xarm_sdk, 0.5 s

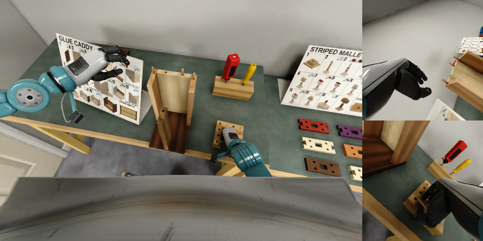R 329 -176 832, 5 5 -100, 99 -11 4, 9, tips 18 30 106, 18 64 108, 6 44 74. L 455 176 1141, 64 -42 -65, -33 62 -71, 21, tips 15 -29 124, 21 -65 126, 4 -65 126. Base. Head 0 62. Camera 95 0 1478, 47 0 -88, 0 -100 0
right.set_servo_cartesian([328.7, -176.3, 832.3, 177.7, -3.2, 84.0])
right.set_gripper_position(80)
right.move_thumb(17.5, 29.7, 106.0)
right.move_index(17.8, 63.7, 107.6)
right.move_middle(6.4, 43.8, 73.7)
left.set_servo_cartesian([454.9, 176.3, 1141.3, -132.3, 14.8, -136.3])
left.set_gripper_position(184)
left.move_thumb(14.9, -29.0, 124.4)
left.move_index(21.0, -64.6, 125.6)
left.move_middle(4.1, -64.9, 125.7)
base.move(0.0, 0.0, 0.0)
head.move(0.0, 62.1)

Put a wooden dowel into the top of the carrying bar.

right.set_servo_cartesian([328.5, -177.4, 829.7, 178.7, -3.1, 84.0])
right.set_gripper_position(81)
right.move_thumb(17.5, 29.6, 106.0)
right.move_index(17.7, 64.2, 107.6)
right.move_middle(6.4, 43.9, 73.9)
left.set_gripper_position(185)
left.move_thumb(14.7, -28.8, 124.4)
left.move_index(20.9, -64.7, 125.8)
left.move_middle(4.2, -64.8, 125.8)
base.move(0.0, -0.1, 0.0)
